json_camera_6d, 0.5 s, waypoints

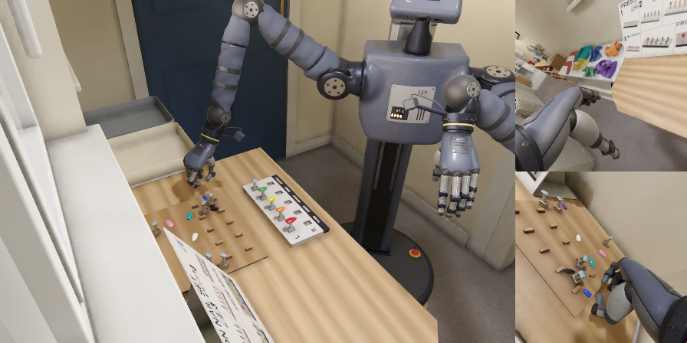R -170 39 1320, 2 80 59, -66 46 -59, 10, tips 17 29 107, 17 66 108, 6 43 74, -10 40 66, -22 39 59. L 402 48 929, 2 80 59, 18 -59 79, 96, tips 15 12 123, 21 -106 124, 4 -106 125, -13 -107 122, -28 -104 102. Base. Camera 873, -2 -80 -59
{"right": {"position": [-0.170, 0.039, 1.320], "rotation": [0.748, 0.380, -0.545, -0.663, 0.457, -0.592], "gripper": 0.010, "thumb": [0.017, 0.029, 0.107], "index": [0.017, 0.066, 0.108], "middle": [0.006, 0.043, 0.074], "ring": [-0.010, 0.040, 0.066], "little": [-0.022, 0.039, 0.059]}, "left": {"position": [0.402, 0.048, 0.929], "rotation": [-0.983, -0.093, 0.158, 0.183, -0.587, 0.789], "gripper": 0.096, "thumb": [0.015, 0.012, 0.123], "index": [0.021, -0.106, 0.124], "middle": [0.004, -0.106, 0.125], "ring": [-0.013, -0.107, 0.122], "little": [-0.028, -0.104, 0.102]}, "base": [0.000, 0.000, 0.000]}

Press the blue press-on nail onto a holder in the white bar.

{"right": {"position": [-0.170, 0.066, 1.337], "rotation": [0.756, 0.376, -0.536, -0.655, 0.444, -0.612], "gripper": 0.011, "thumb": [0.017, 0.028, 0.107], "index": [0.017, 0.065, 0.107], "middle": [0.006, 0.044, 0.074], "ring": [-0.010, 0.040, 0.066], "little": [-0.021, 0.039, 0.059]}, "left": {"position": [0.402, 0.047, 0.929], "rotation": [-0.983, -0.093, 0.158, 0.183, -0.586, 0.789], "gripper": 0.096, "thumb": [0.015, 0.012, 0.123], "index": [0.021, -0.106, 0.124], "middle": [0.004, -0.106, 0.125], "ring": [-0.013, -0.107, 0.122], "little": [-0.028, -0.104, 0.102]}, "base": [0.000, 0.000, 0.000]}
